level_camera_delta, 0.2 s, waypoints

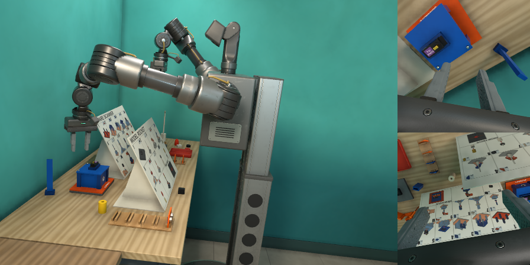R -173 132 1423, 0 100 0, -4 0 -100, 110. L -429 371 1133, -6 100 5, -78 -1 -63, 40. Base. Camera 546, 2 23 97, 99 -10 0

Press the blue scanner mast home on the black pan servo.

R500500500 L491496491502482502500 B500500500
